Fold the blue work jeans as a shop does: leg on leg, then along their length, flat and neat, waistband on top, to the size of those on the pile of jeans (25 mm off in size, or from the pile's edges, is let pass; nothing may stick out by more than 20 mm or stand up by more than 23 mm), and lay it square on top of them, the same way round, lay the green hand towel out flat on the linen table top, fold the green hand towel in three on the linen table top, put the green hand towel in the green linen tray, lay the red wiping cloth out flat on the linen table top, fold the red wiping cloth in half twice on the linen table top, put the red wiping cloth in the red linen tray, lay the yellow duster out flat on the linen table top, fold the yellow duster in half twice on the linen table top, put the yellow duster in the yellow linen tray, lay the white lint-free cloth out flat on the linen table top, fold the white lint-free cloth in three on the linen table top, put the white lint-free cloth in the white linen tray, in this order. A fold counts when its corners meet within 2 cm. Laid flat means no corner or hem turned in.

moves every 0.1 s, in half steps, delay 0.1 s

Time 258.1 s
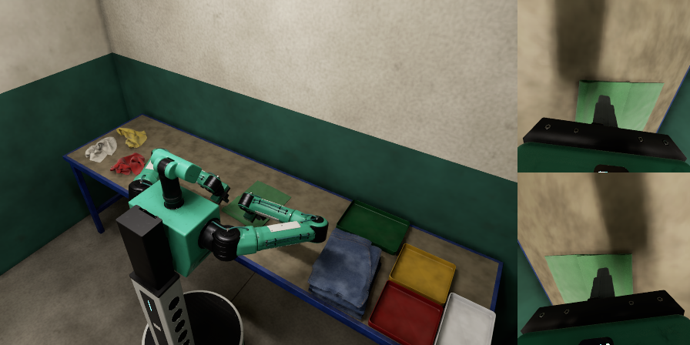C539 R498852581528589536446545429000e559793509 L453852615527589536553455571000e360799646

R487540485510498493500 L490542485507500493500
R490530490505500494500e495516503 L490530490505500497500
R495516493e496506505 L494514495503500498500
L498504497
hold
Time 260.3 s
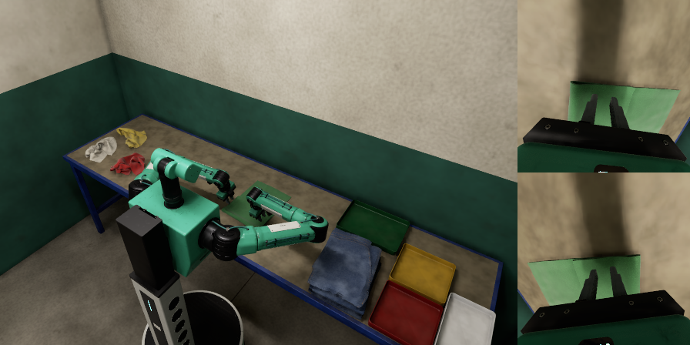C539 R504855589515596522442527423024e559792510 L459856623515596522558473577024e364798646

R551490567487500509500e489484534 L551488567487500509500
R551488567487500509503 L553488566486500507503
R551488567488500508500 L551488567487500509500
R552490568488500508500 L549490568488500508500
R554488567488500508500 L551490567488500508500
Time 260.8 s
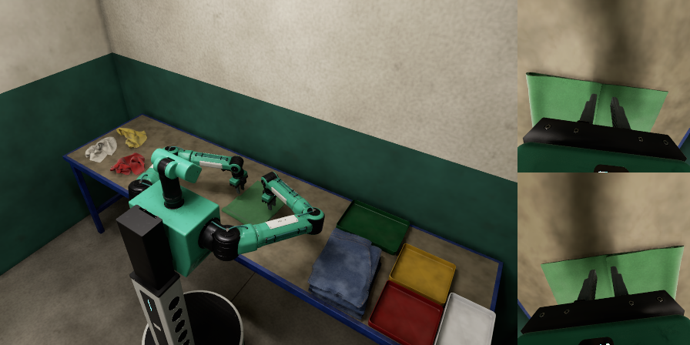C539 R518853608507599509440511421027e556789519 L473853642506599509560489580027e375795646

R550488565488500508503 L549490564488500508503
R539490553490500507500 L540490550490500507500
R528494537493500505500 L527492535493500505500e548490489
R513494518 L513496518
R503496505
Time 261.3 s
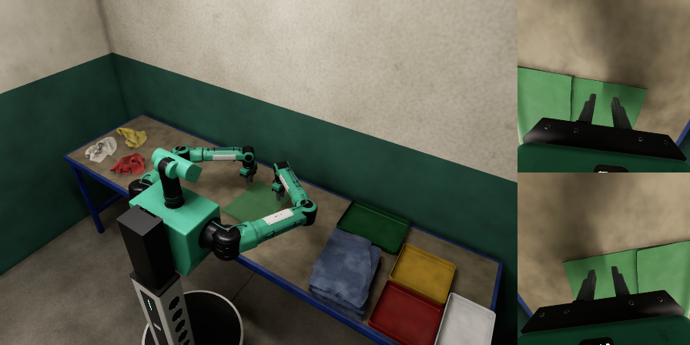C539 R530851623500600499440499420030e549788531 L484851656500600499560501580030e391793643

R499498498
hold
L500498500
B507500500
B519500500
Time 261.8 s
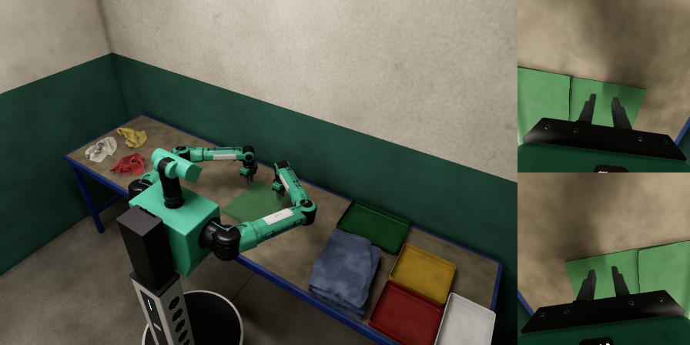C539 R530851623500600500440500420030e549788532 L484851656500600500560500580030e391792643

B530500500
B533500500
B530500500
B520500500
hold
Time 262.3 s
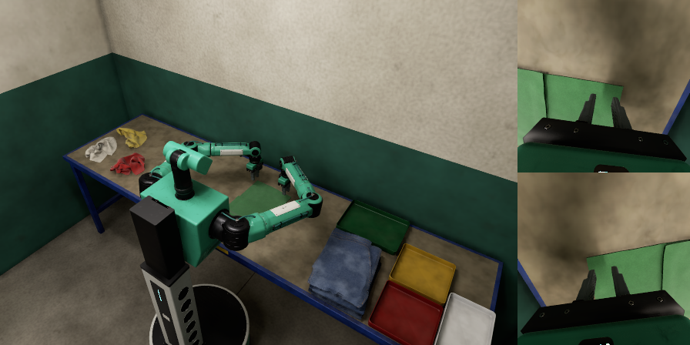C539 R539852636500600499440500420030e557789543 L493852669500600499560501580030e399792654

hold
hold
hold
hold
hold
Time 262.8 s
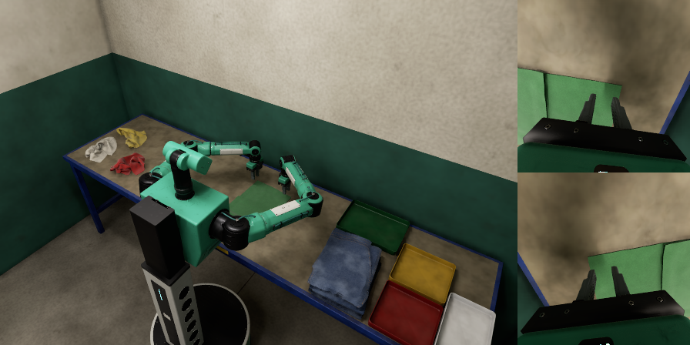C539 R538851636500600500440500420030e558788545 L493851669500600500560500580030e400792656

hold
hold
hold
hold
R509516513492500506500 L514516520492500506500
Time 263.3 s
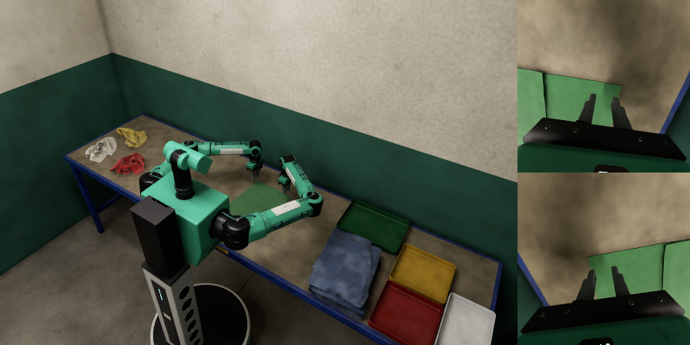C539 R539851636500600500440500420030e558788545 L493851669500600500560500580030e400792656

R517534527486500512500 L525534539486502512500
R515554526488500511500 L522554531488502511500
R508560512 L510560515
R500538500 L501538502
R498510497 L496510498
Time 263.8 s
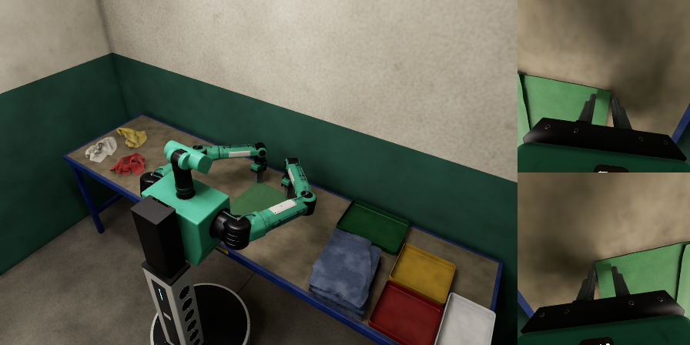C539 R542863641494599492440490420030e552794552 L497863676494599492560510579030e412797651

hold
R499498498500502500500
hold
hold
R499502498 L499502498
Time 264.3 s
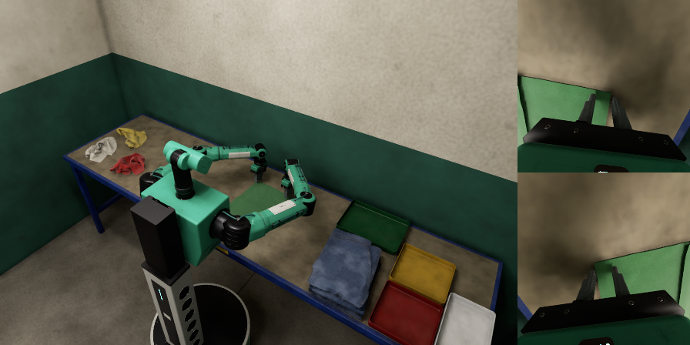C539 R542864641494599492440490421030e551795552 L497864676494600492560510579030e412798651

R499506498 L499506498
R499510498 L499510498
R499510498 L499510498
R499508498 L498508497
R499506498 L498504497
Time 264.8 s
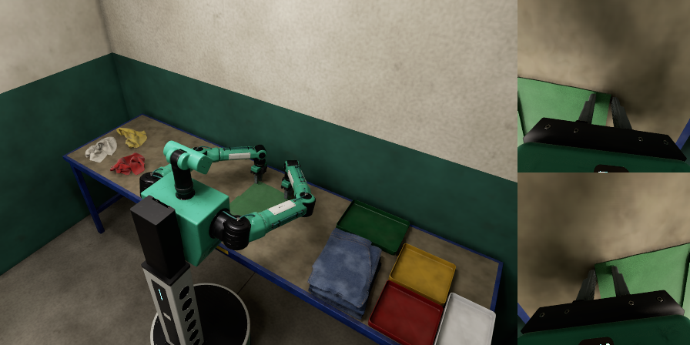C539 R542866641494599492440490421030e551796553 L497866676494600492560510579030e412799650

R499504498 L499502498
R499504498 L499502498
L499502498
hold
hold
R498504497 L499502498
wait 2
